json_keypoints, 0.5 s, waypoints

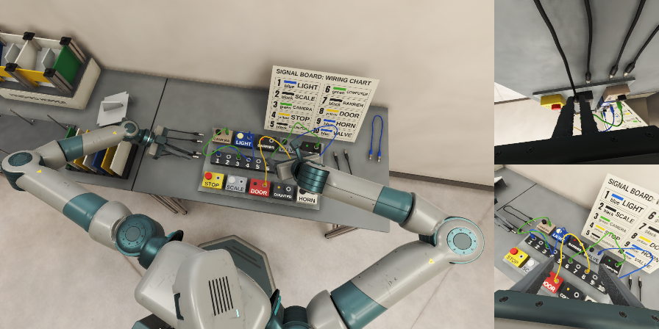R 526 12 267, 40 41 -82, 71 -71 0, 100. L 418 388 66, 27 -77 -58, 94 33 0, 13. Base. Camera 150 -53 1157, 30 17 -94, 49 -87 0
{"right": {"points": [477.9, -37.0, 365.8, 483.8, 54.2, 267.6, 568.7, -30.3, 267.3]}, "left": {"points": [385.6, 480.1, 135.7, 433.3, 393.0, 66.4, 402.5, 382.2, 66.4]}, "base": [0.0, 0.0, 0.000]}

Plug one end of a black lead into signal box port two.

{"right": {"points": [469.1, -23.5, 355.7, 473.8, 67.6, 257.4, 559.6, -16.0, 257.0]}, "left": {"points": [426.9, 413.0, 337.8, 460.6, 325.6, 262.1, 441.0, 323.1, 258.9]}}
